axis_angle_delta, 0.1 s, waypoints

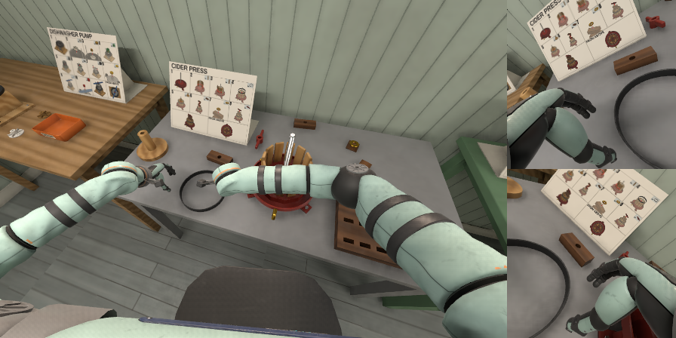R 463 132 75, 1 20 -98, 100 -6 0, 58, tips 13 4 105, 20 74 106, 5 75 105. L 451 342 77, 3 -20 -98, -99 -16 0, 58, tips 13 -4 104, 20 -74 105, 5 -75 105. Base. Camera 112 8 645, 59 5 -81, 7 -100 0

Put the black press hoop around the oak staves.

right position: 0.0 0.2 -3.1; rotation: 0.15 0.00 0.99 0.9; gripper: 5.8; thumb: 0.0 0.0 0.0; index: 0.0 0.0 0.0; middle: 0.0 0.0 0.1
left position: 0.1 -0.4 -3.2; rotation: 0.53 -0.31 -0.79 0.8; gripper: 5.8; thumb: 0.0 -0.1 0.0; index: 0.0 0.1 0.0; middle: 0.0 0.1 0.0
base: 0.0 0.0 0.0
